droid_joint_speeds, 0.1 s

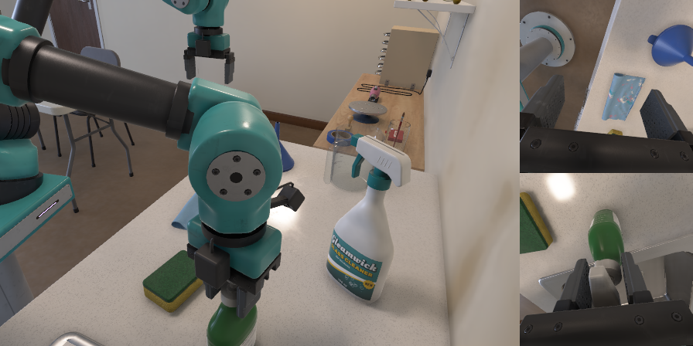R joints -7 48 62 -21 74 -52, 766 -255 1038, 0 0 -100, 91 -41 0, 37. L joints -7 18 97 -21 70 -80, 570 321 1144, 0 0 -100, 100 -9 0, 94. Camera 826 -530 1373, -11 86 -51, 99 16 5

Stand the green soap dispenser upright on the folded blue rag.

[0.00, 0.00, 0.00, 0.00, 0.00, 0.00, 0.68, 0.00, 0.00, 0.00, 0.00, 0.00, 0.00, 0.00]
